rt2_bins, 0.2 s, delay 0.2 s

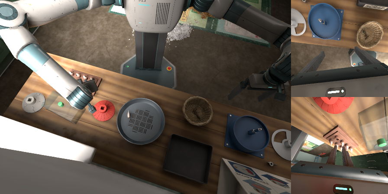R 451 -338 92, -61 -31 -73, 45 -89 0, 21. L 520 432 159, 0 0 -100, 0 -100 0, 128. Base. Camera 847 -25 851, -40 1 -91, -4 100 2

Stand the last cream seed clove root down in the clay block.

0 140 150 127 139 102 122 213 128 128 128 128 128 128 0 128 128 128
